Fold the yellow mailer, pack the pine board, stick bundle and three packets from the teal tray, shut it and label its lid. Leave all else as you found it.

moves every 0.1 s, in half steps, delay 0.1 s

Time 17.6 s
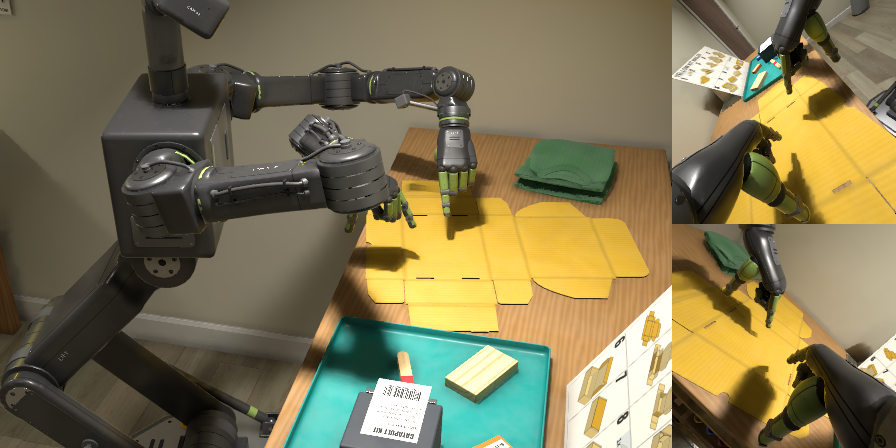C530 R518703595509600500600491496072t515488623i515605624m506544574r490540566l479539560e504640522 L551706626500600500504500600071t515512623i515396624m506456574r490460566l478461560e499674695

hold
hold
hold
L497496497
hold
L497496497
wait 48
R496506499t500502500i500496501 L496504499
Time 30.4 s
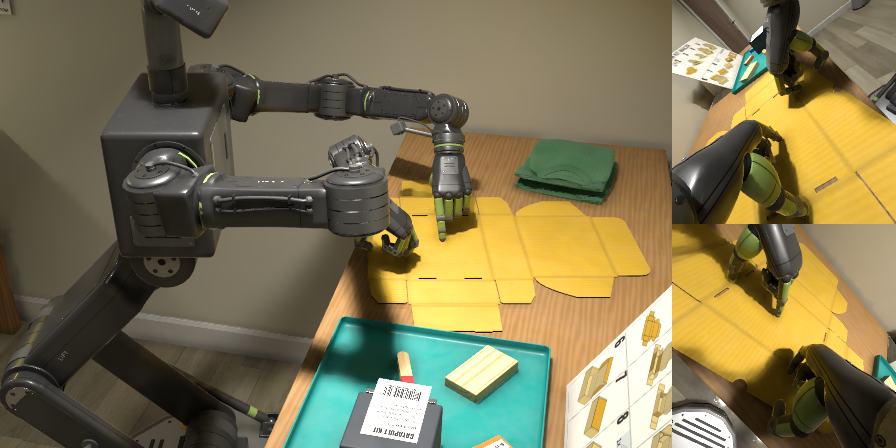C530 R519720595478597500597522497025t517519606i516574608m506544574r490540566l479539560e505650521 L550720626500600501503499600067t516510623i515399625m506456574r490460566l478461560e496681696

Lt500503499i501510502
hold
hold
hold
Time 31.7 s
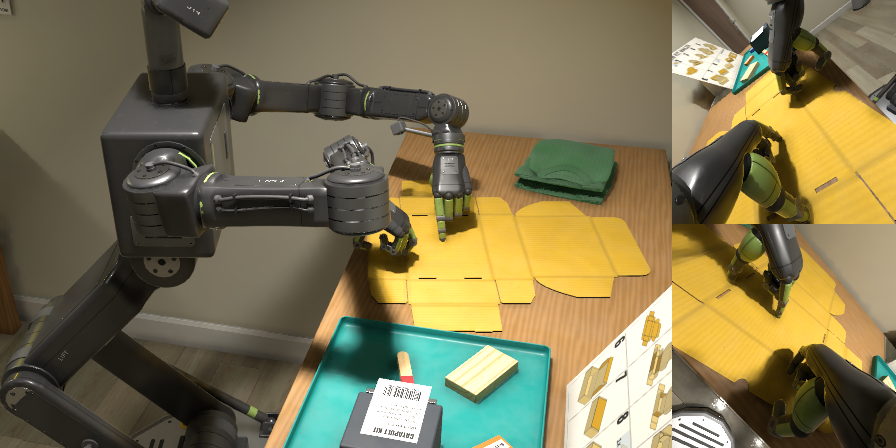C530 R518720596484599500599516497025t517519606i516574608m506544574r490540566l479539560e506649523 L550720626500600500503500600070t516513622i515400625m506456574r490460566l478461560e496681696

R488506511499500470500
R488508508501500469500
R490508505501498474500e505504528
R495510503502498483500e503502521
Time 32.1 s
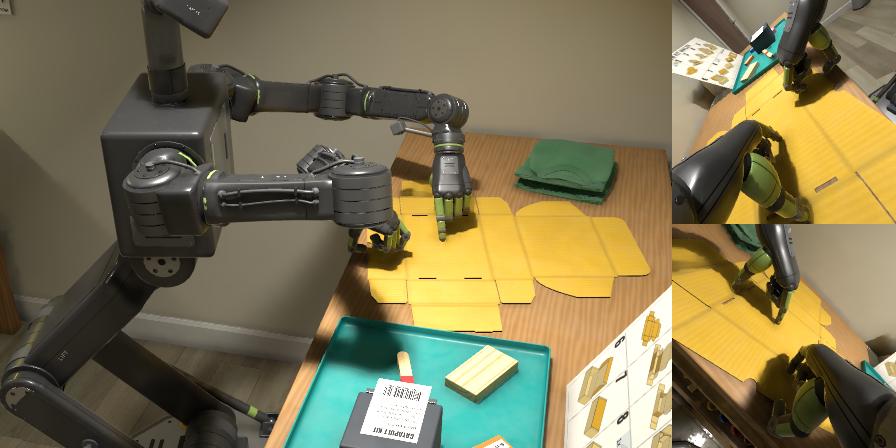C530 R516721599506600500600494498025t517519606i516574608m506544574r490540566l479539560e507650530 L550720626500600500503500600070t516513622i515400625m506456574r490460566l478461560e496681696

R497510500499500492500
R498510499 Li501509502
R501506498
R504502498
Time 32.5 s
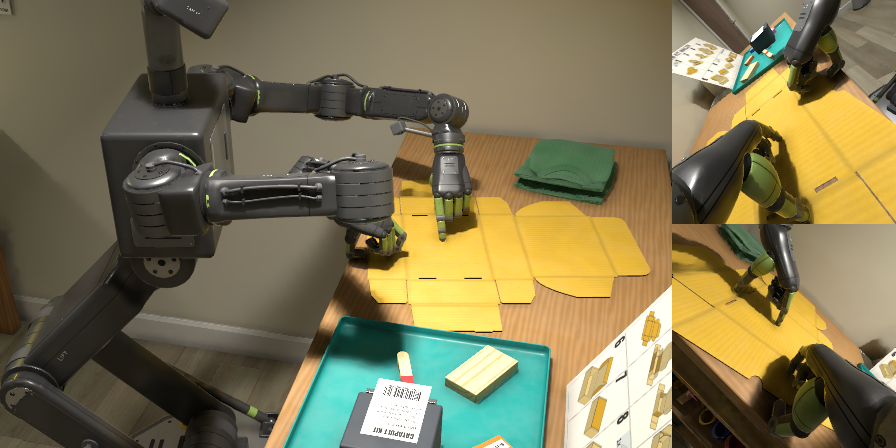C530 R516724599512599500599488498025t517519606i516574608m506544574r490540566l479539560e507651531 L550720626500600500503500600070t516513622i515400625m506456574r490460566l478461560e496681696

R506500500
R506500500
R506500500t501500501
R507500498
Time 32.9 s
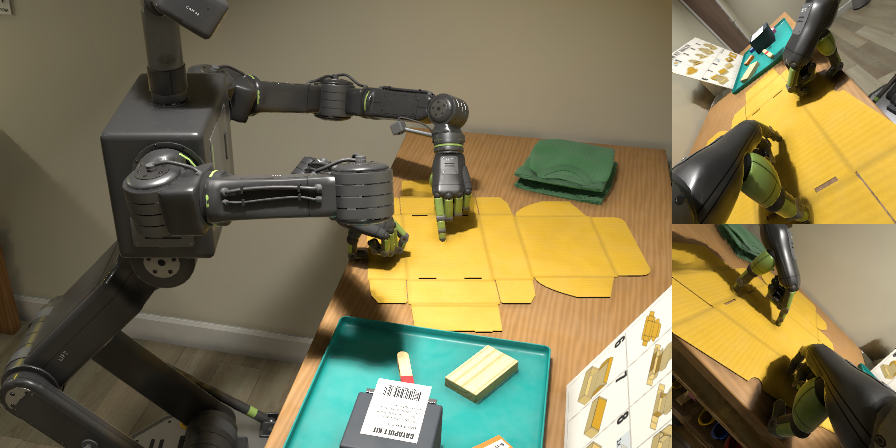C530 R518724599512599500599488498025t517519606i516574608m506544574r490540566l479539560e507651531 L550720626500600500503500600070t516513622i515399625m506456574r490460566l478461560e496681696

hold
R507500498
Rt500501500
Rt500502500
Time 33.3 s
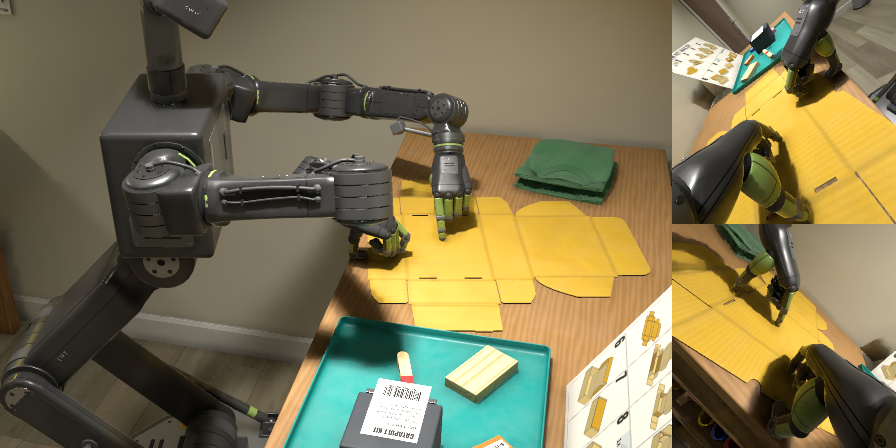C530 R518724599511599500599489498026t517518607i516574608m506544574r490540566l479539560e507651530 L550720627500600500503500600069t516513622i515401625m506456574r490460566l478461560e496681696

Rt500502499
hold
Rt500503499
hold
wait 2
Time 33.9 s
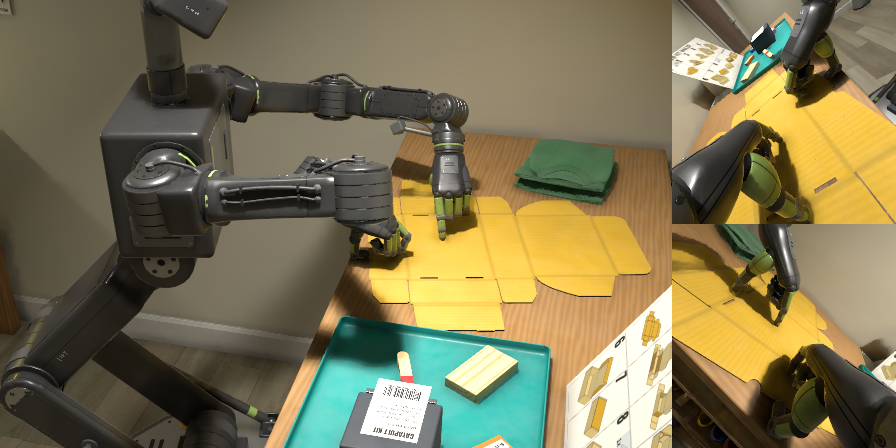C530 R518724599511599500599489498025t517519606i516574608m506544574r490540566l479539560e507651530 L550720627500600500503500600069t516513622i515402626m506456574r490460566l478461560e496681696

Rt500503499
hold
hold
hold
hold
Li502506501
hold
hold
hold
hold
Rt501503500
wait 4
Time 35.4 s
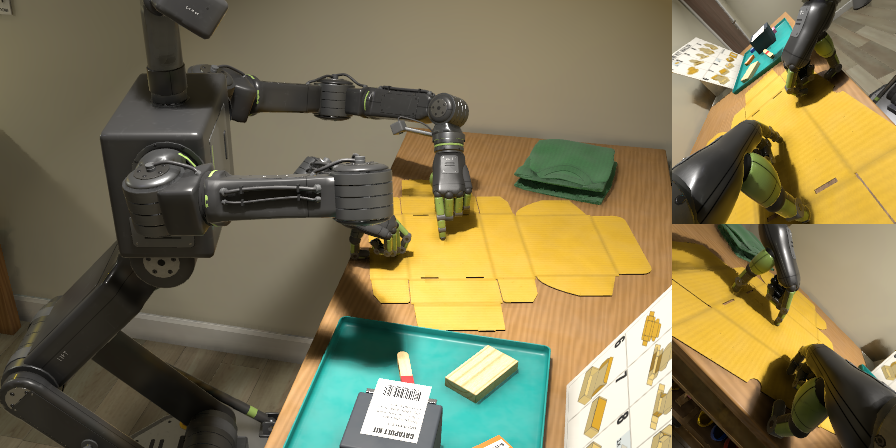C530 R518724599511599500599489498025t518519606i516574608m506544574r490540566l479539560e507651530 L550720627500600500503500600069t516513622i515402626m506456574r490460566l478461560e496681696

hold
hold
hold
Rt501503499
hold
hold
Rt502503499
hold
hold
hold
Rt501502500
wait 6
R503498500
R504496498
R504494498
R506492500
R504490501
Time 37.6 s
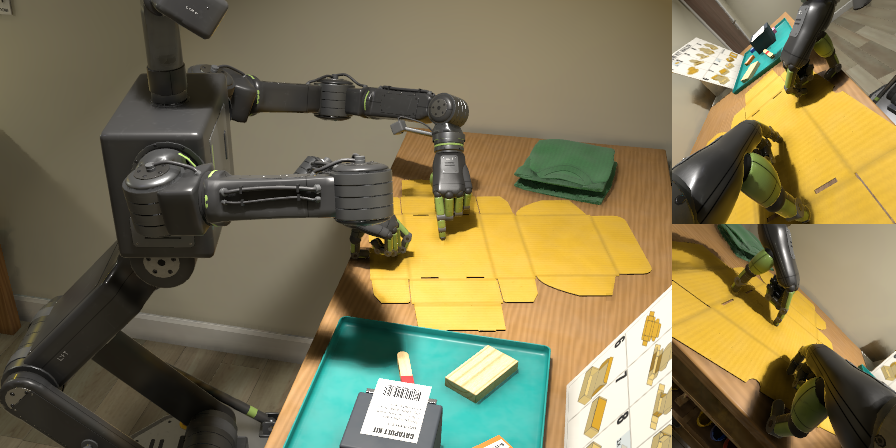C530 R519723599512599499599488499025t519519607i516574608m506544574r490540566l479539560e507651530 L550720627500600500503500600068t516513622i516403626m506456574r490460566l478461560e496681696

R503490500
R503490500
Rt500503498
R503494500
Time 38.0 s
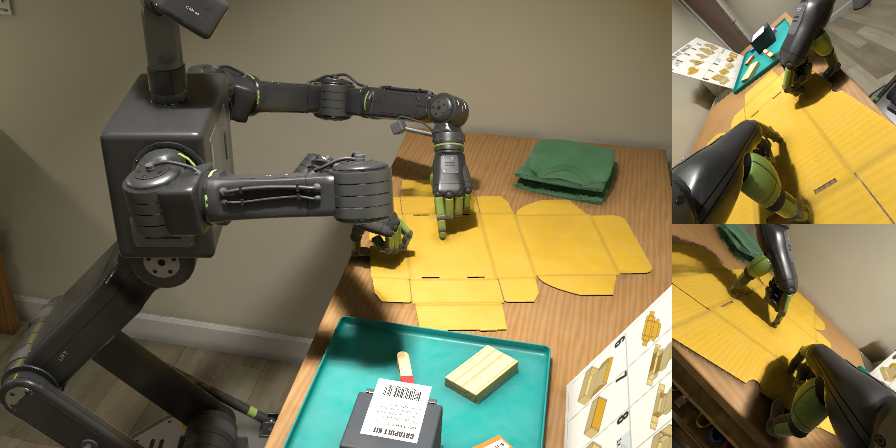C530 R519722599512599500599488498024t519520606i516574608m506544574r490540566l479539560e507650530 L550720627500600500503500600068t516513622i516403626m506456574r490460566l478461560e496681696

R503494500
Rt498500500
Rt498498501
Rt498498501
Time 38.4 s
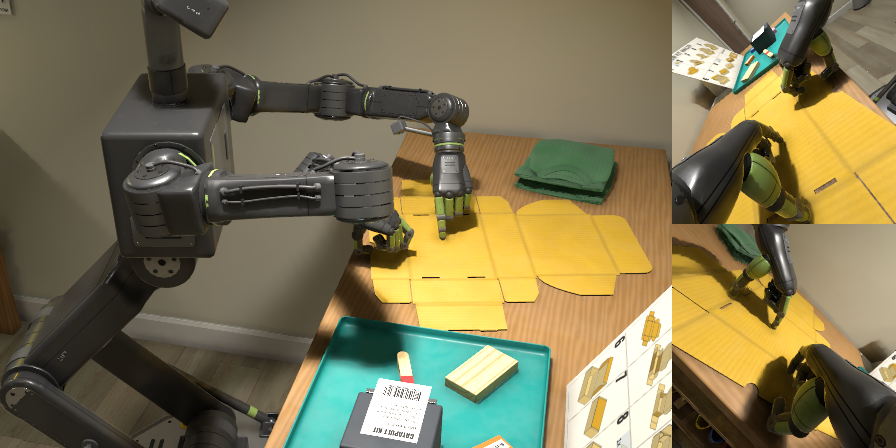C530 R520722599512599500599488498023t517521606i516574608m506544574r490540566l479539560e507650530 L550720627500600500503500600068t516513622i516403626m506456574r490460566l478461560e496681696

hold
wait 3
Li500506502
hold
hold
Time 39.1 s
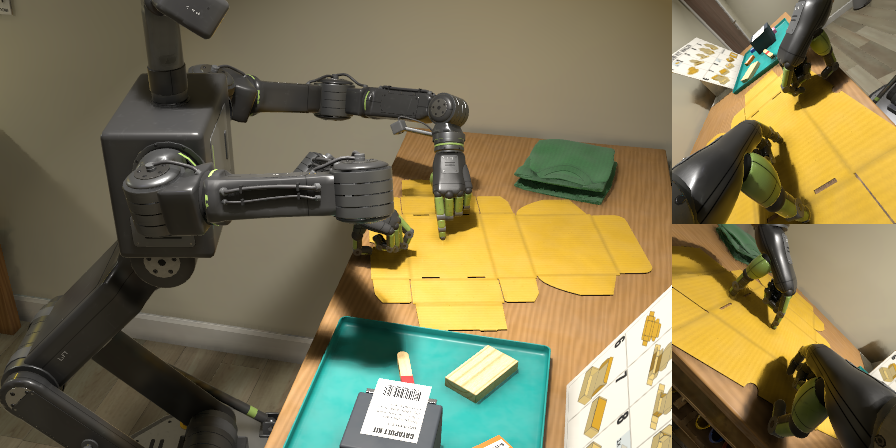C530 R520722599512599500599488498024t517519606i516574608m506544574r490540566l479539560e507650530 L550720627500600500503500600068t516513622i515404627m506456574r490460566l478461560e496681696

Li501504501
Li501503500
Li501501500
Li501500500
Li501500500
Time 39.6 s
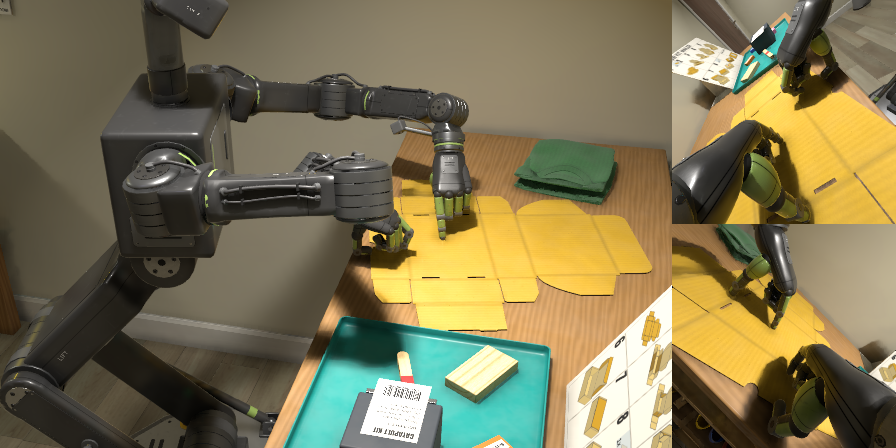C530 R520722599512599499599488498024t517519606i516574608m506544574r490540566l479539560e507650530 L550720627500600500503500600069t516513622i515403626m506456574r490460566l478461560e496681696

hold
Li501500500
Li501500500
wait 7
Li501501500
hold
hold
hold
Li501502501
Li501503501
hold
Li501503501
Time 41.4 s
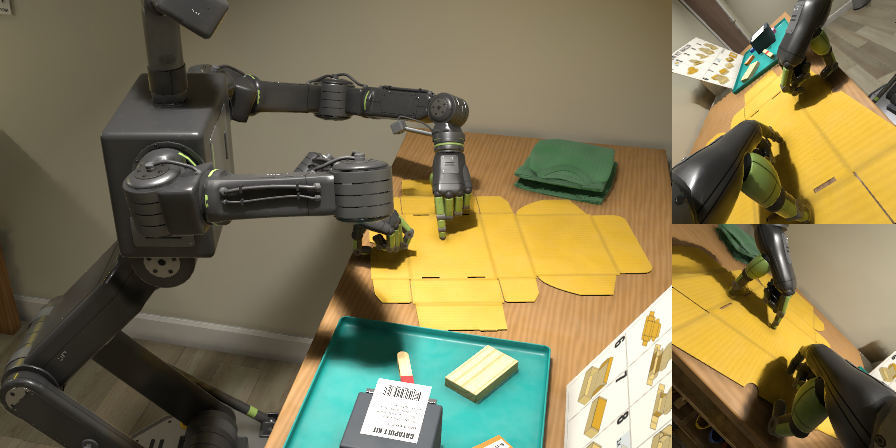C530 R520722599512599499599488498024t517519606i516574608m506544574r490540566l479539560e507650530 L550720627500600500503500600069t516513622i515403626m506456574r490460566l478461560e496681696

Li501503501
Li501503501
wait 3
Li501502500
hold
Li501501500
hold
Li501502501
Li501503501
hold
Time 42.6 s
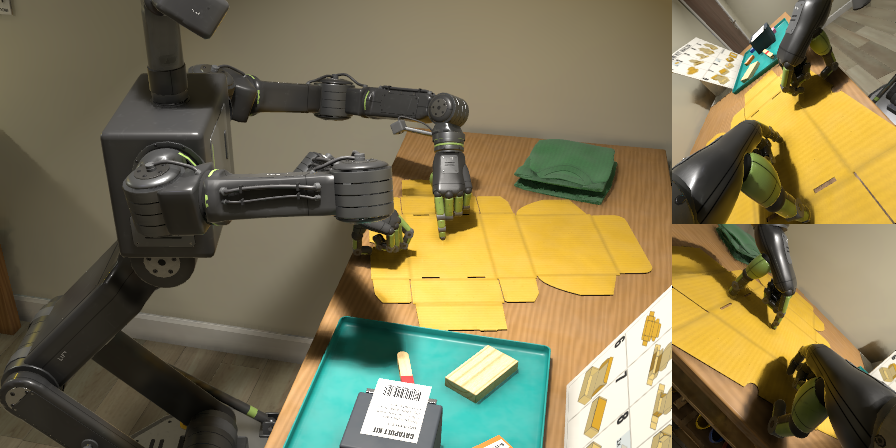C530 R520722599512599499599488498024t517519606i516574608m506544574r490540566l479539560e507650530 L550720627500600500503500600069t516513622i515402626m506456574r490460566l478461560e496681696

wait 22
Li500502500
hold
hold
R494492498 L494506500
R490486496 L492504501i501504501
R489484498 L487504502504502501500
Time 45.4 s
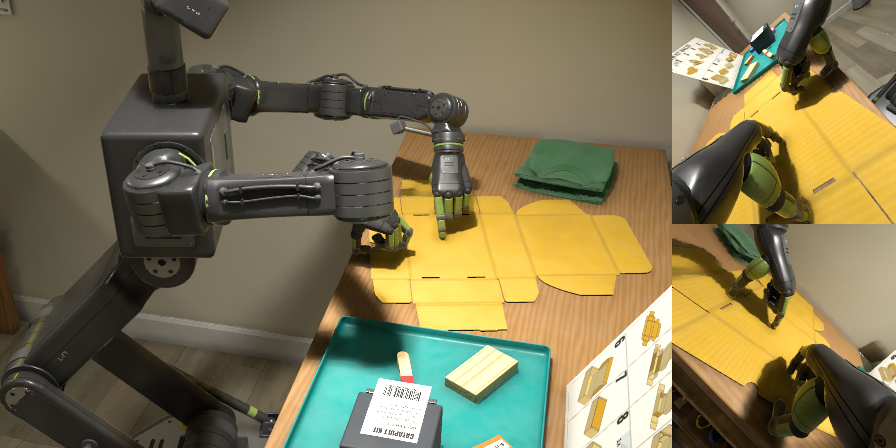C530 R519720599512599500599488498024t517519606i516574608m506544574r490540566l479539560e507649530 L550720627500600501503499600069t516513622i514402625m506456574r490460566l478461560e496681696

R486488498500498497500 L482504503504504501500i502505502
R479492500501494496500 L477504502
R475494502501492493500 L476506503504504501500
R472496505501492490500 L475506505504506501500i503505501
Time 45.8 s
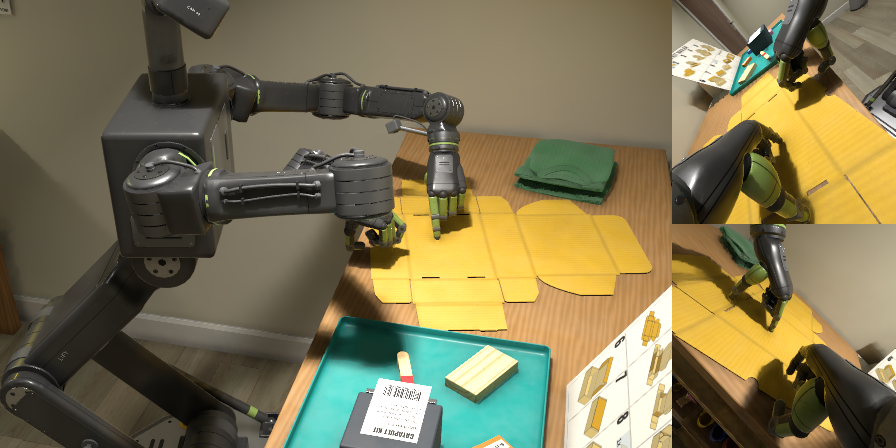C530 R515718599515599500599485502024t517519606i516574608m506544574r490540566l479539560e507649531 L546720627500600501505499600069t516513622i514403626m506456574r490460566l478461560e494681698

R468500507501490490500e502498525 L474506506503506500500i503504501
R465500510501490490500 L471506506503506500500
R463500513502490489500 L469506505504506501500i503503501
R463502516501490490500 L472506505i503503501
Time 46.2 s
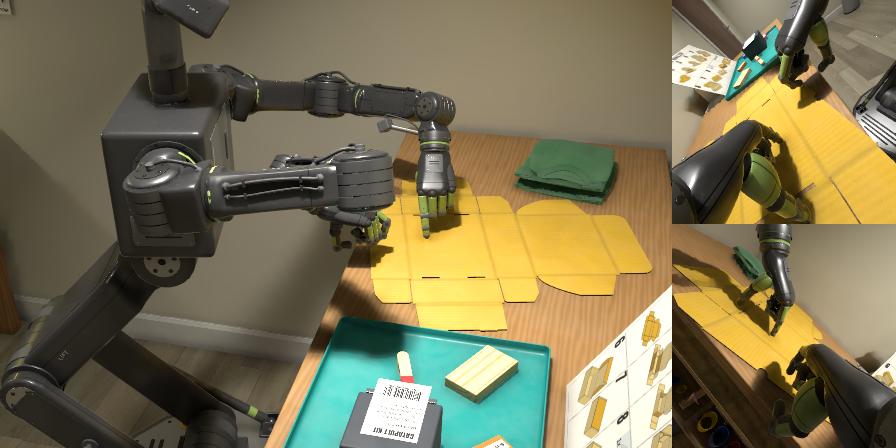C530 R507719602524597503596476510024t516519606i516574608m506544574r490540566l479539560e508649537 L541720629501600501508499600069t516513622i515402626m506456574r490460566l478461560e491681701

R466500515501492493500 L475506505504504501500
R470500514501492493500 L476506503504506501500i503503501
R474502512501494493500 L480506501i503503501
R477502512500496494500 L483506501
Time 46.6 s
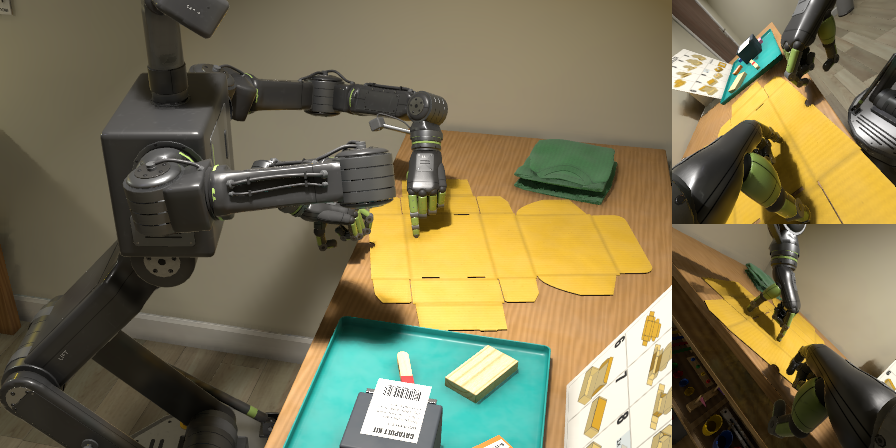C530 R501719606529596505594471515024t516519606i516574608m506544574r490540566l479539560e508652545 L537720630501600501510499599069t516513622i515402626m506456574r490460566l478461560e490681703

R481500510501496496500 L485506503503504503500i503502501
R488498505e501512508 L489506501
hold
Li502502500
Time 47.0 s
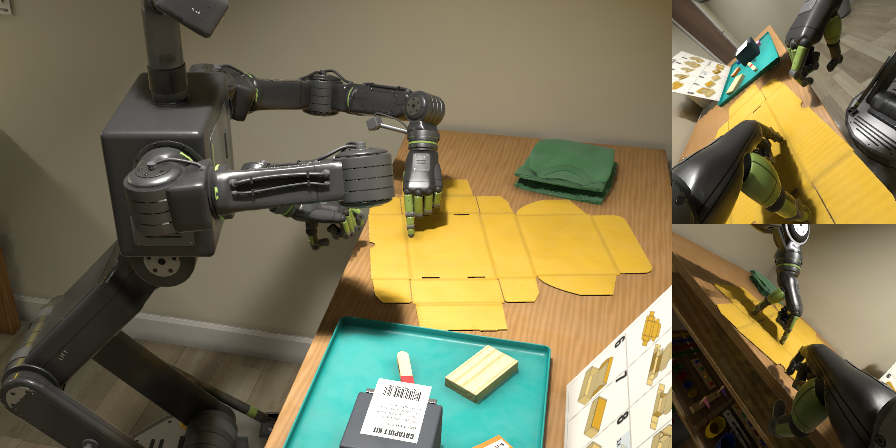C530 R499719607530595505594469516024t516519606i516574608m506544574r490540566l479539560e508654548 L536720630500600501511499599069t516513622i516401626m506456574r490460566l478461560e489681704

hold
Li502501500
Li501501500
hold
Li501502501
Li501503501
Li501504501
hold
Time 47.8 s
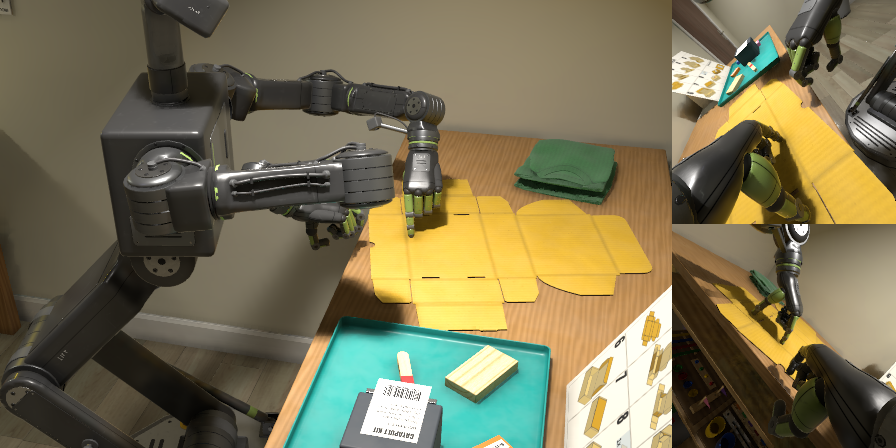C530 R499719607530595505594469516024t516519606i516574608m506544574r490540566l479539560e508654547 L536720630500600501512499599069t516513622i516402625m506456574r490460566l478461560e489681704

Li501504501
Li501504501
Li501505501
hold
hold
L494506500i501506502
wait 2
Li501506501
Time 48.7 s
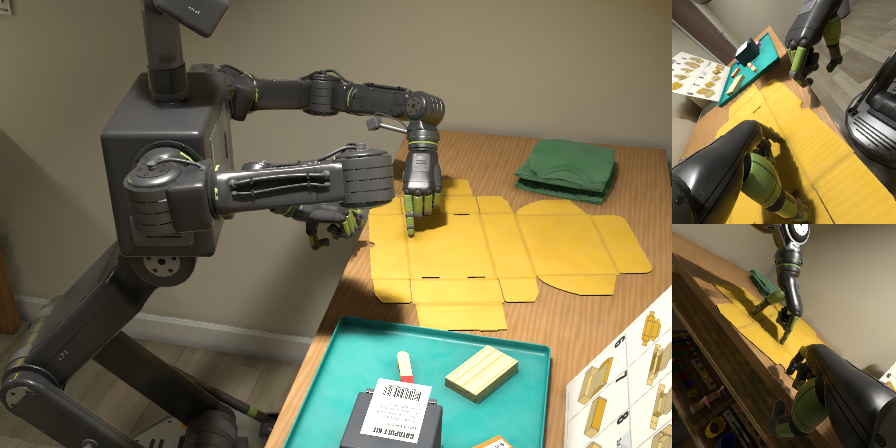C530 R499719607530595505594469516024t516519606i516574608m506544574r490540566l479539560e508654547 L536720630500600501512499599069t516513622i515402626m506456574r490460566l478461560e489681704

Li501505501
Li501504501
hold
Li501503501
Li501503500
Li501502500
hold
Li502502501
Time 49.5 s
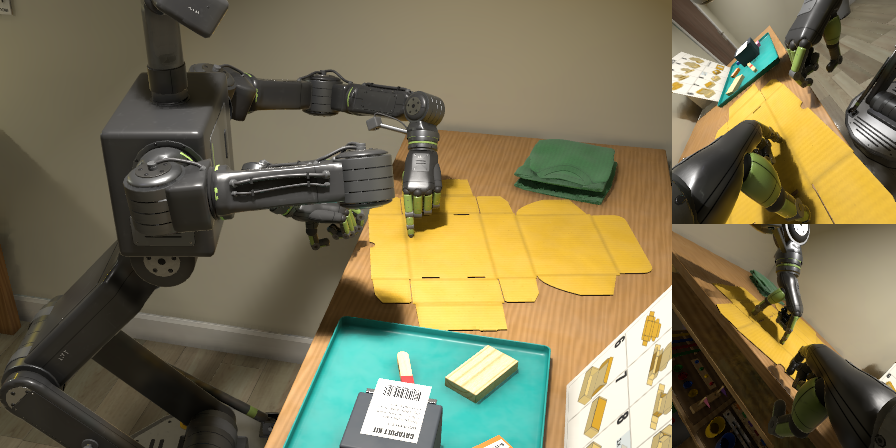C530 R499719607530595505594469516024t516519606i516574608m506544574r490540566l479539560e508654547 L536720630500600501512499599069t516513622i515402625m506456574r490460566l478461560e489681704

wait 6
Li501501500
hold
hold
Li502501500
L496502499
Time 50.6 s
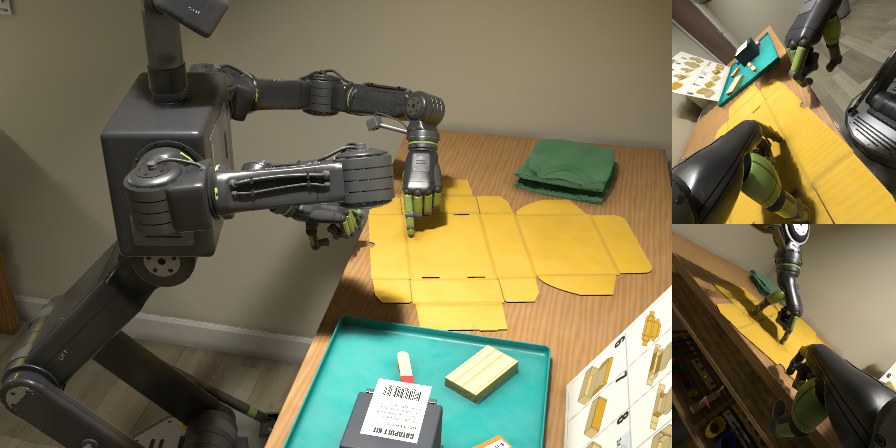C530 R499719607530595505594469516024t516519606i516574608m506544574r490540566l479539560e508654547 L536720630500600501511499599069t516513622i515401625m506456574r490460566l478461560e489681704

L498492499i502502501
L503482500i501503501
L510478501501498498500i500499500
L517480499500496497500i498493498
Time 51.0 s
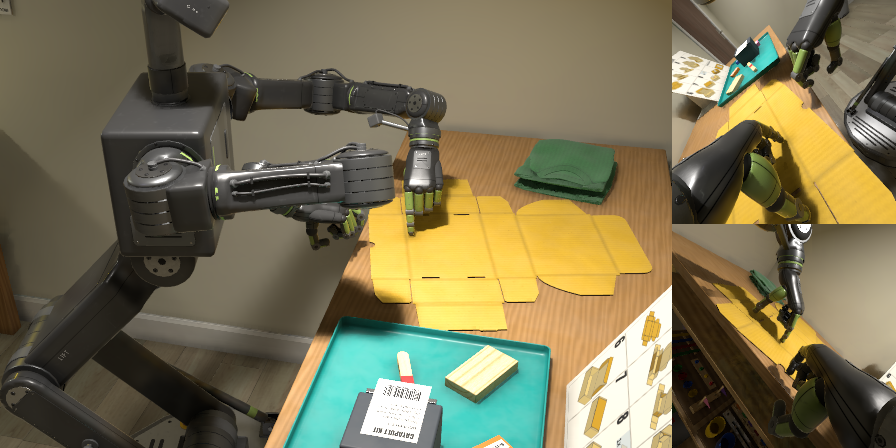C530 R499719607530595505594469516024t516519606i516574608m506544574r490540566l479539560e508654547 L537717630500600502511498599068t516513622i517403626m506456574r490460566l478461560e490680703

L527486502498492499500i498492498e511488494
L536490507499490502500
L541494511499490502500
L542496510498490499500
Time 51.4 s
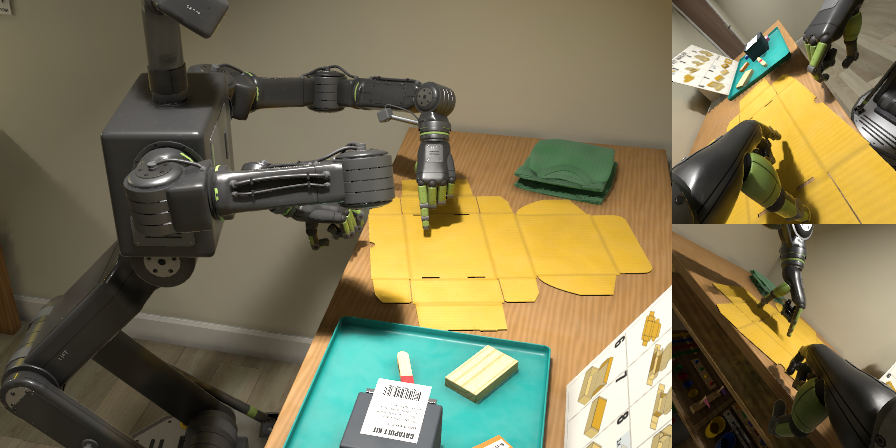C530 R499719607530595505594469516024t516519606i516574608m506544574r490540566l479539560e508654547 L546715632499600501503499600073t516513622i515395624m506456574r490460566l478461560e492678701

L536498510498492499500
L529496509498496499500
L515496505
L503498500
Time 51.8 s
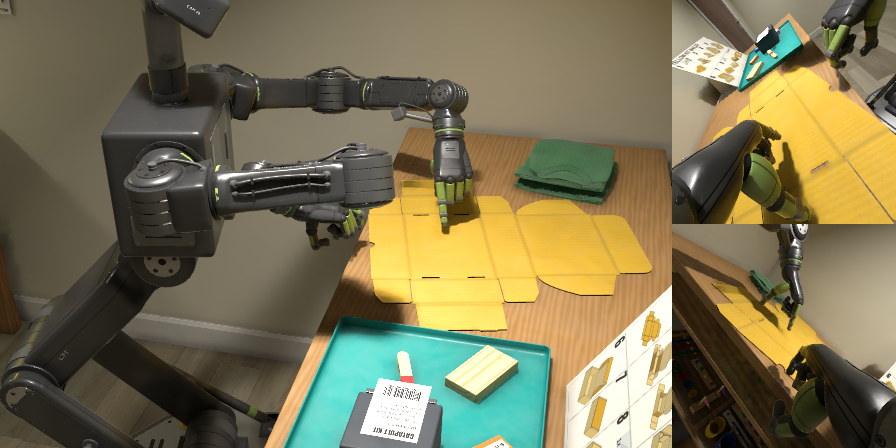C530 R499719607530595505594469516024t516519606i516574608m506544574r490540566l479539560e508654547 L551715634500600500501500600072t516513622i515395624m506456574r490460566l478461560e494678699

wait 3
Li500499500
Lt500501500i501497499m500500503
Lt500509497i502489495m499492520r499499509l501501503
Lt499516491i504481489m498462539r498483537l500496524
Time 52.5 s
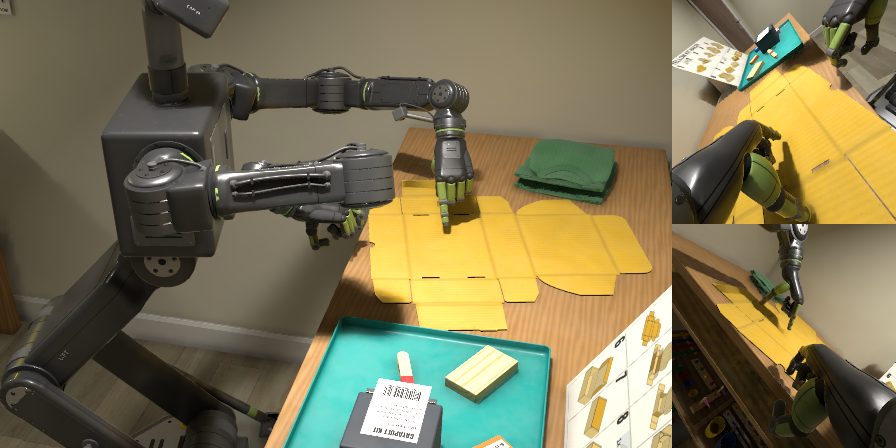C530 R499719607530595505594469516024t516519606i516574608m506544574r490540566l479539560e508654547 L551715634500600500501500600077t516515622i516392623m506456580r490460568l479462560e494678699

Lt500520486i505480487m498431534r494443548l495467544
Lt499515488i504487490m499422512r498419530l490426530
Lt500508492i503491491r500431504l489423504
Lt498503496i501495494m500477492l496446480
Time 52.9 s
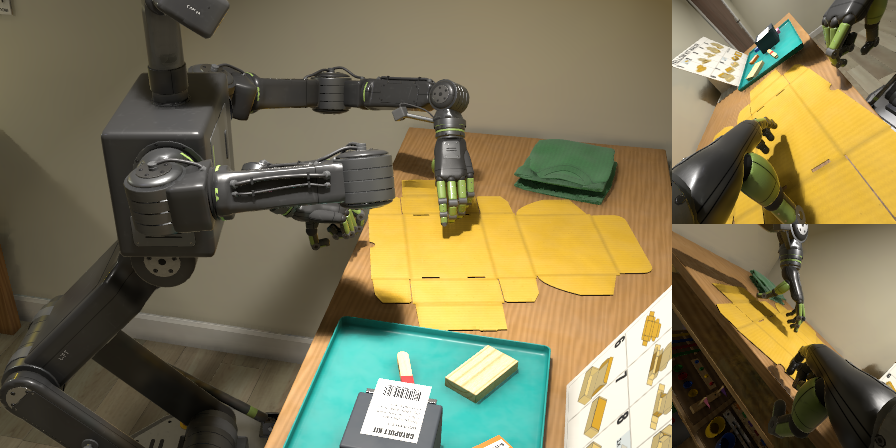C530 R499719607530595505594469516024t516519606i516574608m506544574r490540566l479539560e508654547 L551715634500600500501500600096t515535608i521374611m504375611r487386613l470397601e494678699

Lt498501498r501486493l500479483
Lr500492495l501492491
L497502500t501500500
L496510499t502500500
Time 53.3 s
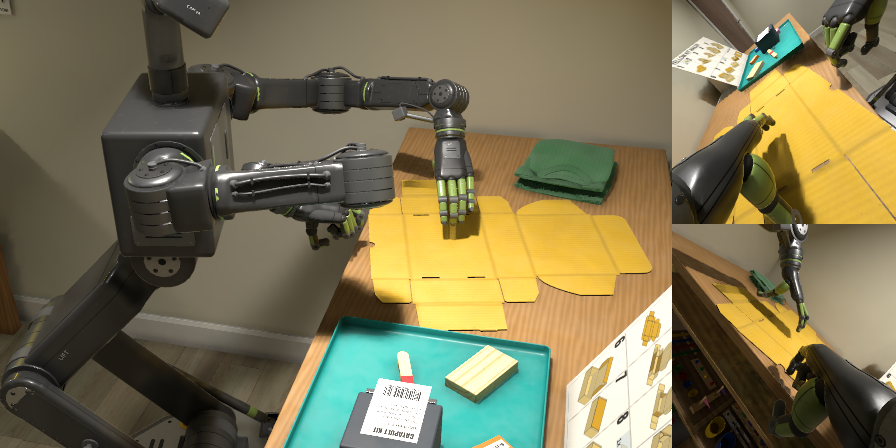C530 R499719607530595505594469516024t516519606i516574608m506544574r490540566l479539560e508654547 L551716634500600500501500600096t514536606i521370607m504370608r488370604l469375584e494678699

L497518497
L498522499r500499500
L499524502
L497522500
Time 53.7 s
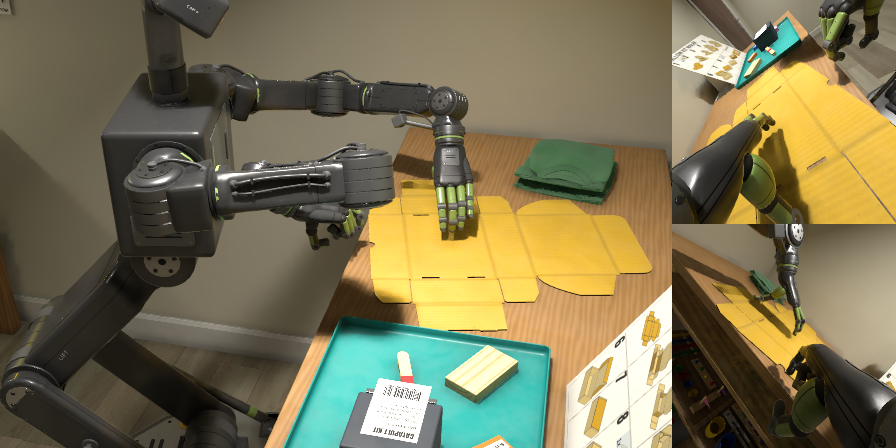C530 R499719607530595505594469516024t516519606i516574608m506544574r490540566l479539560e508654547 L551721634500600500501500600096t515536606i521370607m504370608r488369604l469375584e493681699

L498518499
L497516497
L497510497
hold
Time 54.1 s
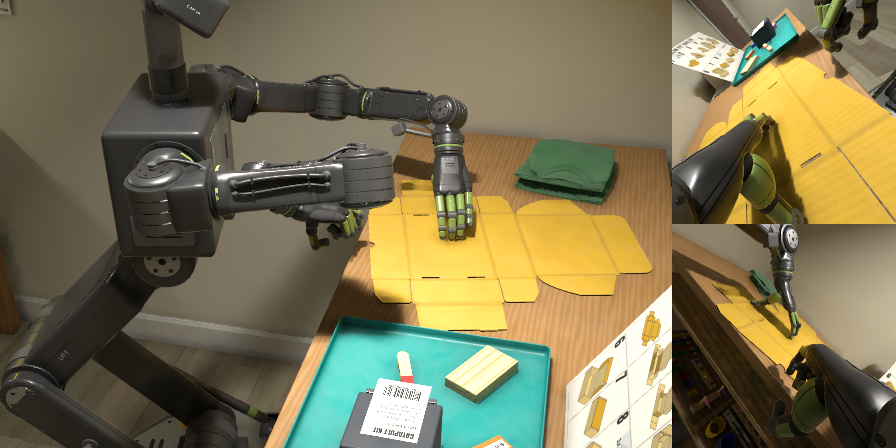C530 R499719607530595505594469516024t516519606i516574608m506544574r490540566l479539560e508654547 L551724634500600499501501600096t515536606i521370607m504369608r488369604l469375584e493682699

hold
L494502500
L490502499
L486500501502502501500m501501501
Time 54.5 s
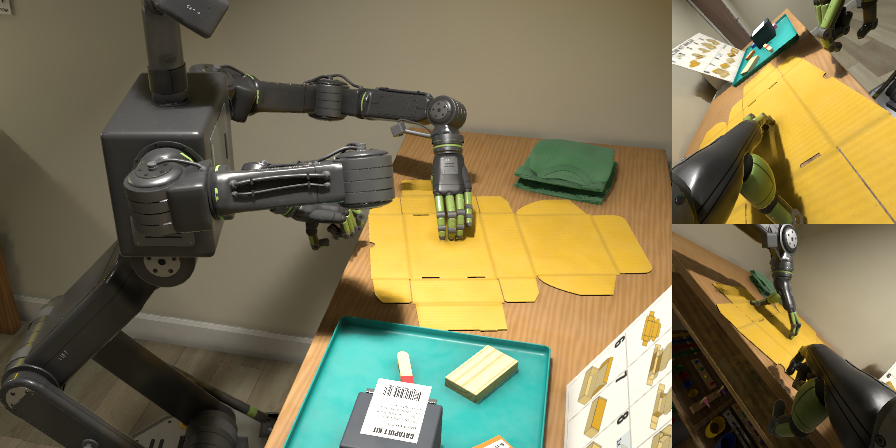C530 R499719607530595505594469516024t516519606i516574608m506544574r490540566l479539560e508654547 L551724634500600499501501600096t514536606i521370607m503369607r488369604l469375584e492682700

L482500503
L479500503503502500500
L479500503503504500500t501500500m502502502
L483502501
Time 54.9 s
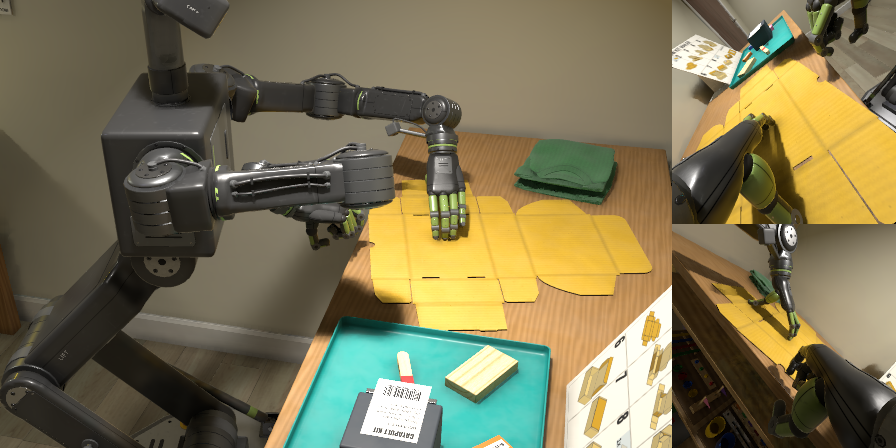C530 R499719607530595505594469516024t516519606i516574608m506544574r490540566l479539560e508654547 L547724635500600500503500600096t515536606i521370607m503368607r488369604l469375584e491682702

L487502500m502503502
L492502501502502501500
Lm502504502
hold
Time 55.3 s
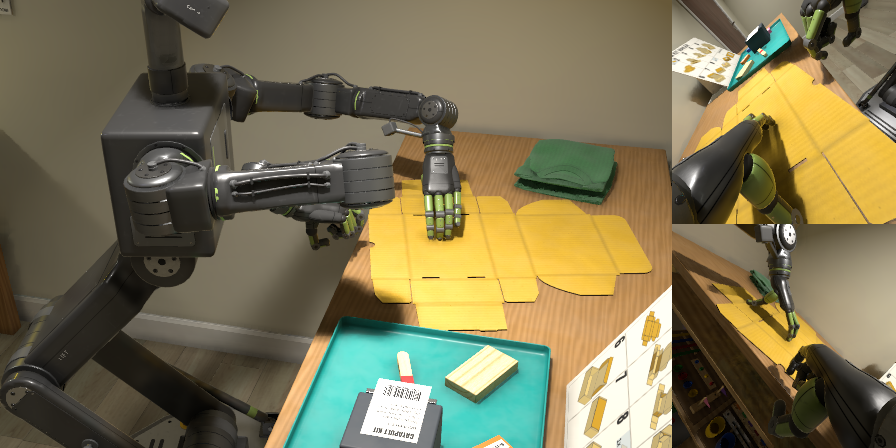C530 R499719607530595505594469516024t516519606i516574608m506544574r490540566l479539560e508654547 L546724635500600499504501600096t515536606i521370607m504368607r488369604l469375584e490683702

Lm502504502
L497500500
R507488492 L497488500m502504502
R516478487 L496476502
R520474483 L497470500m500501501e503482505
R521476481 L498472499m499498499
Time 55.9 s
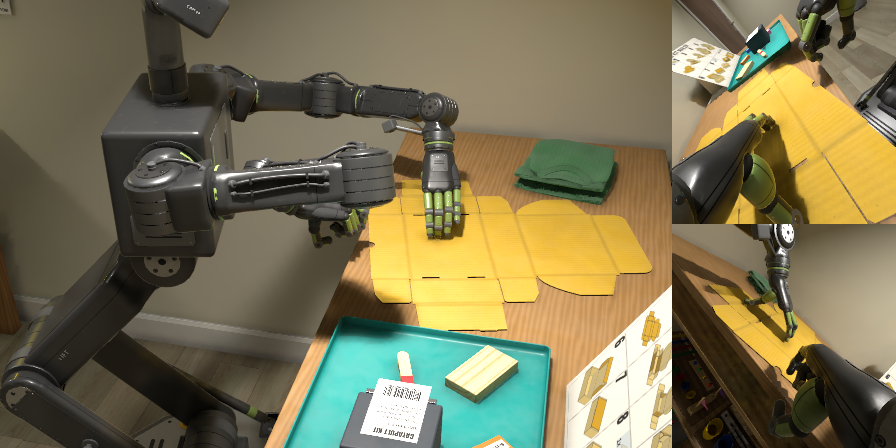C530 R503716605530595506594469516024t516519606i516574608m506544574r490540566l479539560e508651542 L546721636500600500504500600096t515536606i521370607m506372609r488369604l469375584e490681703

R525480480 L498482499500494500500m498498499
R530486478499500502500 L500492503500490500500
R536492473499502504500e492480445 L502498510500486500500
R542496467499504507500e488480437 L504498514500484500500
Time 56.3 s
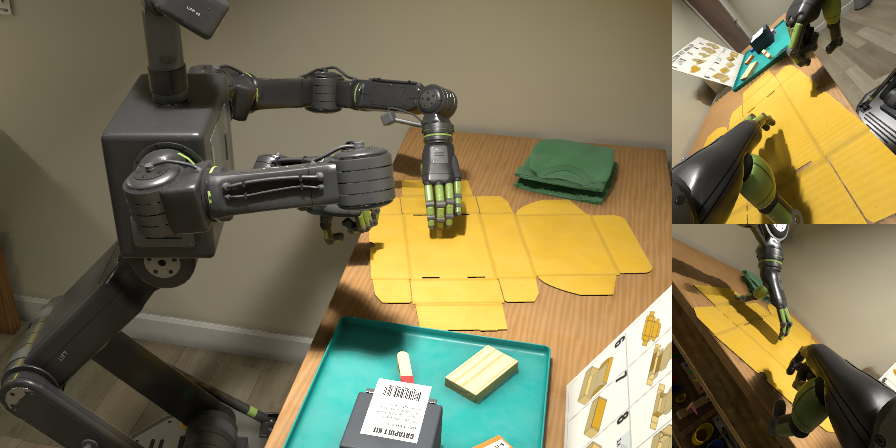C530 R510713600529596505594471516024t516519606i516574608m506544574r490540566l479539560e507646532 L546719637500600500497500600096t515536606i521370607m504370608r488369604l469375584e489680705

R548500460501504508500e483486427 L504498520500482500500
R556502453499504510500e480488422 L508496528501482498500
R567500447499504510500e474488420 L511496539503480500500
R574500442499504510500e469490423 L515498547502478501500
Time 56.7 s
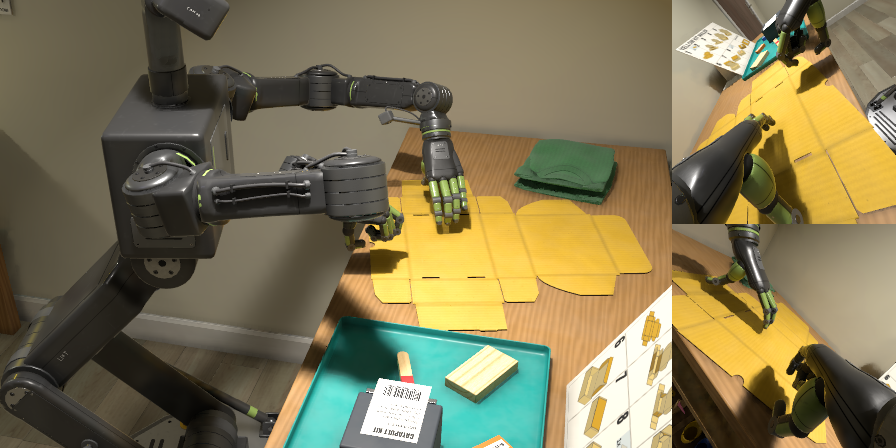C530 R520713592522597503597478513024t516519606i516574608m506544574r490540566l479539560e502643515 L548718642500600501485499599096t515536606i521370607m504370608r488369604l469375584e486678708

R578500438498504511500e466492429 L518498555500478500500
R579498433500504513500e467494437 L519496564500478500500
R580496432501506511500e469494447 L521496568500476500500
R579498430499506510500e476496461 L521498568501476498500
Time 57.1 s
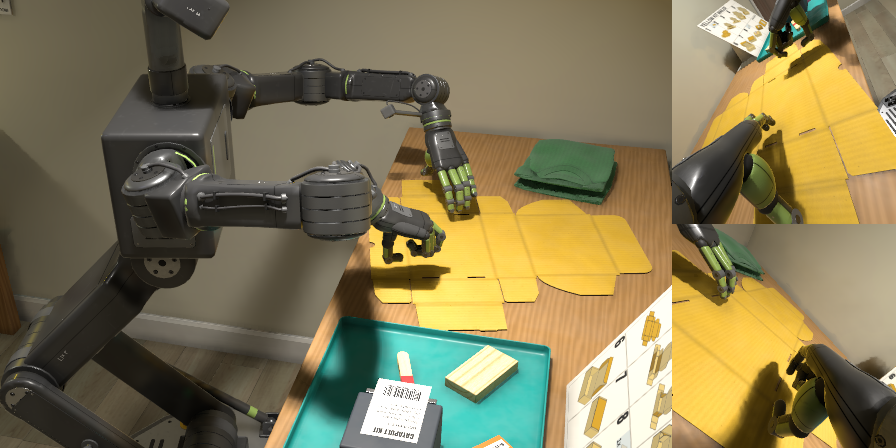C530 R538714578513599502599487510024t516519606i516574608m506544574r490540566l479539560e495642501 L552718655499600501468499595096t515536606i521370607m504370608r488369604l469375584e481677713

R576502433498506511500e481500473 L519498567503476500500
R573504436498506511500e489502485 L519496564502476501500
R565506443501504511500e495504493 L517498560502476501500
R557500452501504508500 L517494551501478498500
